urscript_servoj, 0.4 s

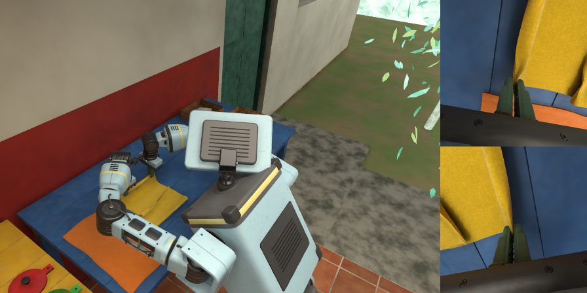R joints 137 15 -99 70 98 -85 -35, 634 -80 68, 11 -1 -99, 99 -2 11, 4. L joints 135 16 -96 70 95 -87 -38, 637 85 69, 10 0 -99, -99 2 -10, 5. Torso joints 280. Base. Camera -262 712 1090, 43 -69 -59, -83 -56 5
servoj([2.3891, 0.2635, -1.7350, 1.2280, 1.7068, -1.4814, -0.6037]) # right
rq_move(246) # right
servoj([2.3504, 0.2776, -1.6687, 1.2147, 1.6619, -1.5174, -0.6575]) # left
rq_move(244) # left
set_torso([0.280])
set_base([0.000, 0.000, 0.0000])

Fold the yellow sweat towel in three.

servoj([2.5227, 0.4059, -1.7480, 1.6770, 1.6339, -1.4268, -0.2948]) # right
rq_move(255) # right
servoj([2.4592, 0.4443, -1.6665, 1.6858, 1.5822, -1.4770, -0.3491]) # left
rq_move(245) # left
set_torso([0.281])
